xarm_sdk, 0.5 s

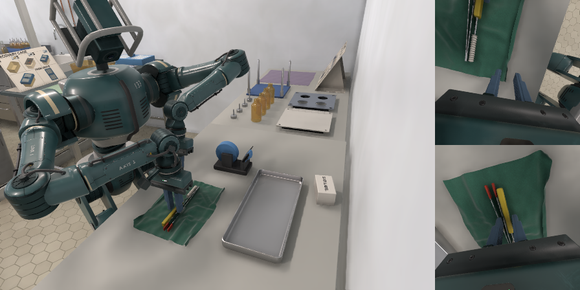R 422 -92 905, 0 0 -100, -97 -23 0, 20. L 307 17 918, 7 -24 -97, -96 -27 0, 28. Base. Camera 933 -485 1440, -57 67 -48, 77 63 -5
right.set_servo_cartesian([421.8, -92.4, 905.0, -179.9, 0.2, -76.6])
right.set_gripper_position(156)
left.set_servo_cartesian([307.1, 17.0, 917.7, -179.9, -14.3, -74.6])
left.set_gripper_position(215)
base.move(0.0, 0.0, 0.0)

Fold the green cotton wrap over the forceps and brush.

right.set_servo_cartesian([421.4, -93.4, 917.0, -179.9, 0.2, -76.7])
right.set_gripper_position(162)
